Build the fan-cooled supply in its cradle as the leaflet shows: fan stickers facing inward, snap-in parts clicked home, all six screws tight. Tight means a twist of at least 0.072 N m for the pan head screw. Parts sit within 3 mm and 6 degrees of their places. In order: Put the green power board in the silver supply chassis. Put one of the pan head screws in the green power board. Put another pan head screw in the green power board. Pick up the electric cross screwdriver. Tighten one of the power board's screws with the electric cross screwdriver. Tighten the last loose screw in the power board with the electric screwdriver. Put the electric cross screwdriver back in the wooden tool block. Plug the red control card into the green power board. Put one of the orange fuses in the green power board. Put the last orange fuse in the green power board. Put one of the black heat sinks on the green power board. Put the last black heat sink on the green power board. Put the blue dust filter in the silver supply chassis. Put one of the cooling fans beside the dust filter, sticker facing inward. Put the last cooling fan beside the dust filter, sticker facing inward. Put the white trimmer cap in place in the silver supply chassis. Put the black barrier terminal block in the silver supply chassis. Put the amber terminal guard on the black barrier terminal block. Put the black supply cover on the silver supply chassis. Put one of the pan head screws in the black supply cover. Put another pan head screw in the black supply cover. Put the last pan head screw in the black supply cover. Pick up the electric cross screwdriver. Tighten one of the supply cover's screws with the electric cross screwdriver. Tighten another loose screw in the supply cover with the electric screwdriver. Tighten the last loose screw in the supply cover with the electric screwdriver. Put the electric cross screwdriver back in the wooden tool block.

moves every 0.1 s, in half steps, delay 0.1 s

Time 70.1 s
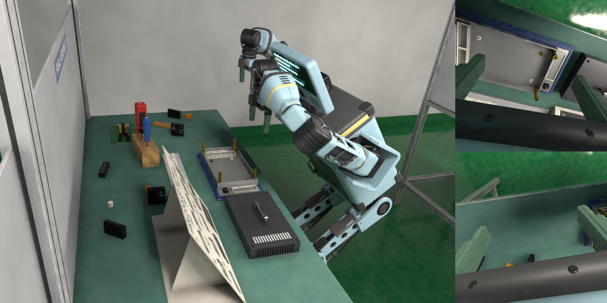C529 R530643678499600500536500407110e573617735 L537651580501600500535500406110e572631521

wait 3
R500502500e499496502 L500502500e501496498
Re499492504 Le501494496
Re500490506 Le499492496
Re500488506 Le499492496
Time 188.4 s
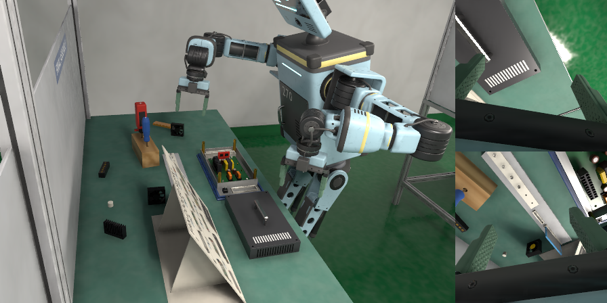C529 R470644595488599488599511488092e490597678 L563664493500600500589500455110e639610480

R449430527493518504500
R461448520495514503500e505472512
R478472510498508501500
hold
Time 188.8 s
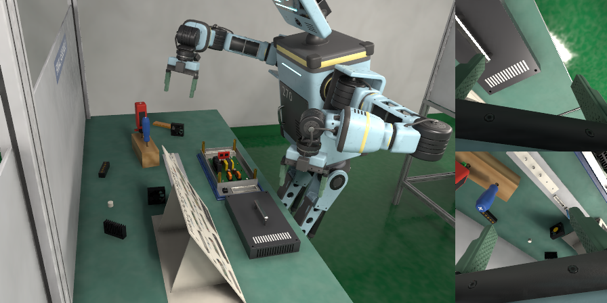C529 R458628601483597484595512473092e491590682 L563664493500600500589500455110e639610480

hold
hold
hold
B502503503
B505507508
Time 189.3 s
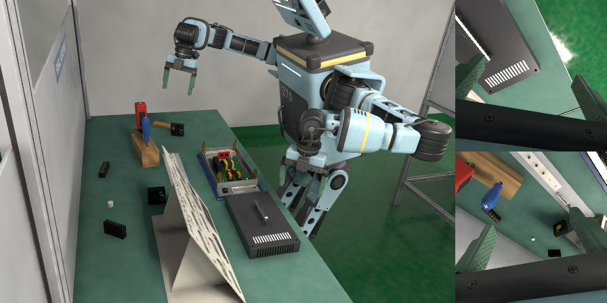C529 R458628602483597484595512472092e491590682 L563664493500600500589500455110e639610480

B509513514
B512518519
B515523524
B518527528
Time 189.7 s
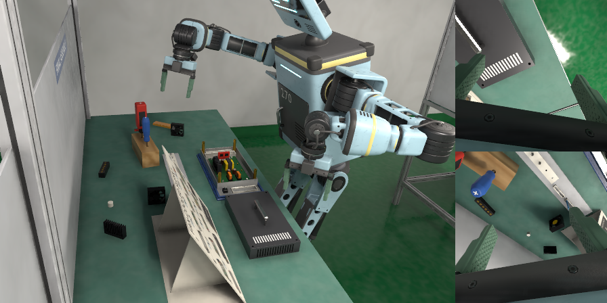C529 R456628588484597484597512477092e485590668 L567663484500600500591500460110e645610474

B520530532
B522533535
B523535537
B524537539
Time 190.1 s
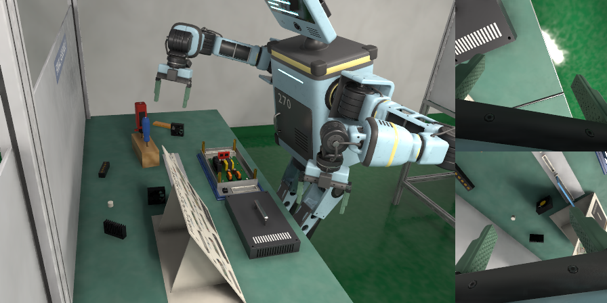C529 R455628563485597482598512485092e478590648 L575663469500600500595500467110e652610466

B524538540
B524538540
B524537539
B523535537
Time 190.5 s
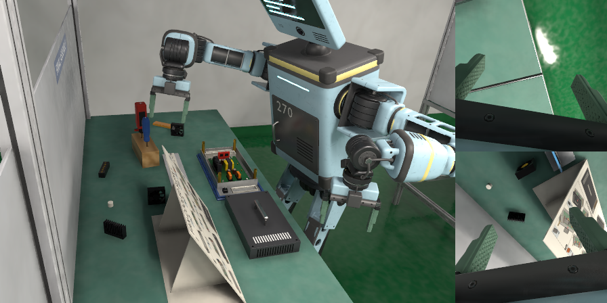C529 R459628524488597481599512498092e469590607 L589664447500600500598500480110e668610453

B522533535
B520530532
B517526528
B514522523
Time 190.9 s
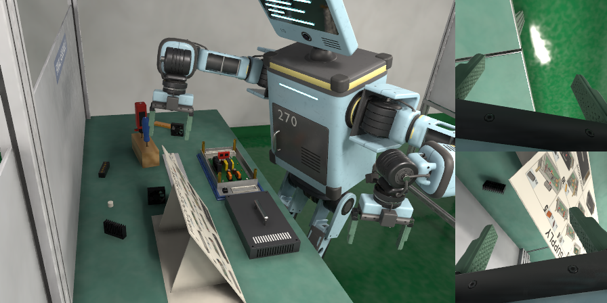C529 R464628494490597480599512509092e466590579 L602664431500600500600500490110e679610446

B511517518
B508512513
B505507508
hold
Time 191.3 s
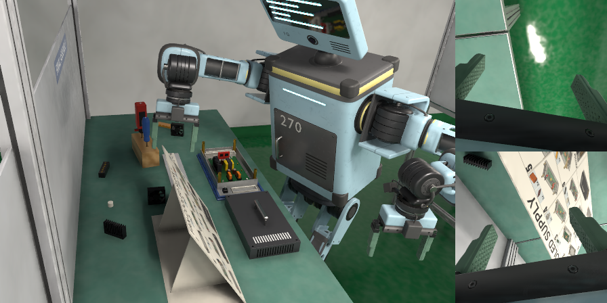C529 R468628481491597479598512513092e466590569 L609664424500600500600500495110e684610443

hold
hold
hold
hold
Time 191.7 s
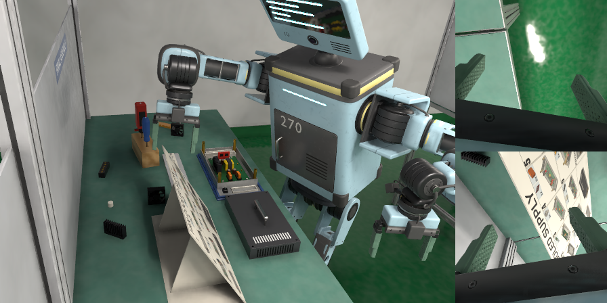C529 R468628480491597479598512514092e466590567 L609663424500600500600500496110e684610443

R474498499496508499500
R443498502490518499500
R417508506486528498500
R407520505484532497500
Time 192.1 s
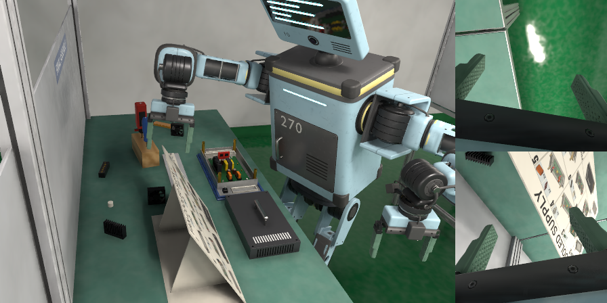C529 R461628480489596475599512504092e464592571 L610664424500600500600500496110e684610443

R418524504487528497500
R436520501488522498500
R441524502488520498500
R439532504488520498500
